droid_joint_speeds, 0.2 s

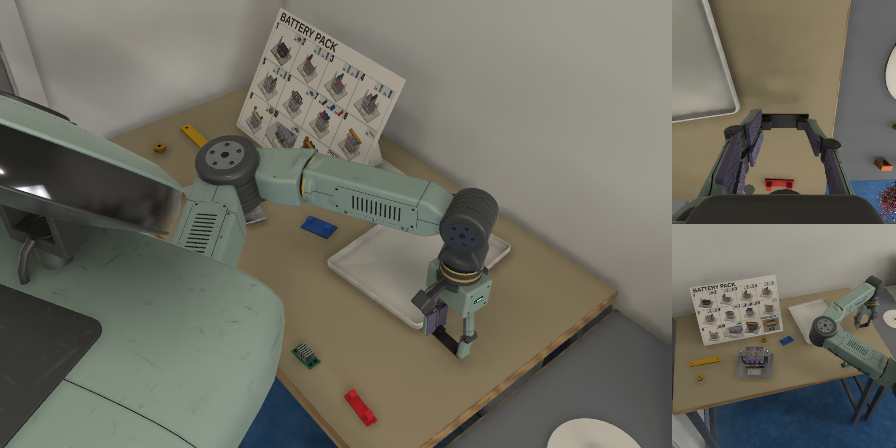R joints -21 100 85 112 79 91 119, 593 -264 69, 0 0 -100, -51 -86 0, 55. Torso joints 619. Base. Camera -119 -362 925, 69 29 -67, 39 -92 0

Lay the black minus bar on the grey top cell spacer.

[-0.05, 0.06, -0.10, 0.00, -0.09, 0.06, -0.01, 0.62, 0.000, 0.000, 0.000, 0.00]
